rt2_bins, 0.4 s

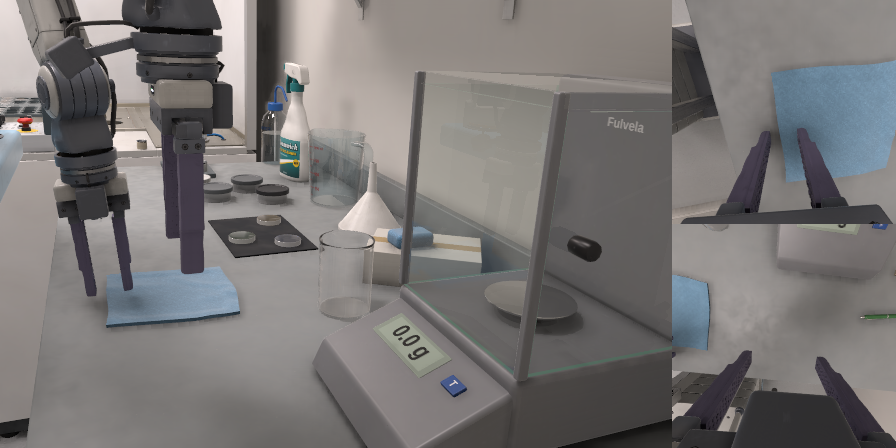R 549 -410 1065, 0 0 -100, 2 -100 0, 80. L 487 -147 925, 9 0 -100, 99 -5 9, 32. Camera 483 -924 1243, 36 89 -30, 93 -36 4

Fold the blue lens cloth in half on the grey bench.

0 128 128 128 128 128 128 0 129 127 120 128 128 128 151
